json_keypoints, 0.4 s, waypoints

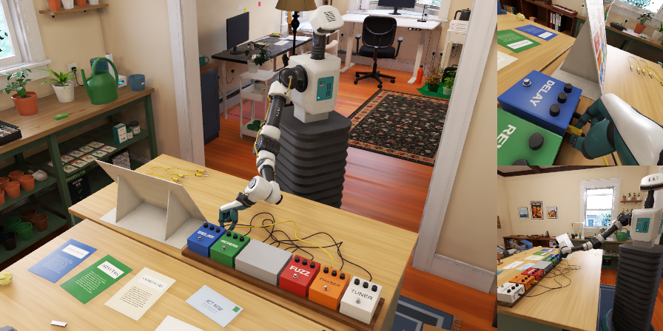R 408 -645 47, 22 -26 -94, -83 -56 -3, 3, tips 16 34 124, 16 58 126, 7 45 64, -10 43 56, -22 42 51. Base. Camera 1642 -1122 1051, -80 37 -48, 42 91 0
{"arm": {"points": [382.0, -613.7, 159.4, 417.5, -639.1, 47.0, 398.7, -651.8, 46.2], "thumb": [15.5, 33.8, 124.2], "index": [15.8, 58.4, 125.5], "middle": [6.5, 44.6, 63.6], "ring": [-10.2, 42.7, 56.4], "little": [-22.0, 41.5, 51.4]}, "base": [0.0, 0.0, 0.000]}

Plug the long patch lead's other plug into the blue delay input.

{"arm": {"points": [380.2, -610.3, 159.5, 414.5, -636.5, 47.1, 397.9, -647.6, 46.4], "thumb": [16.6, 38.8, 123.4], "index": [16.7, 52.5, 124.2], "middle": [6.5, 44.1, 67.4], "ring": [-10.2, 41.8, 59.3], "little": [-21.0, 40.5, 53.4]}, "base": [-0.5, 0.0, 0.000]}
